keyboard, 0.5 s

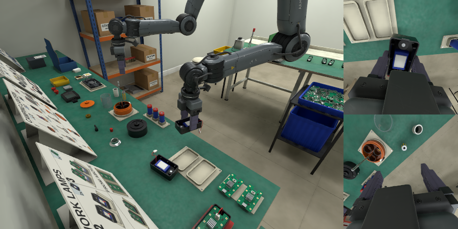R -270 364 964, 0 100 0, -18 0 98, 94. L 69 452 588, 1 100 1, -46 0 89, 56. Base. Camera 575, 0 57 82, 100 0 0

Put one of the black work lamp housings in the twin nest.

L> d33 f39 s37 q15 x4
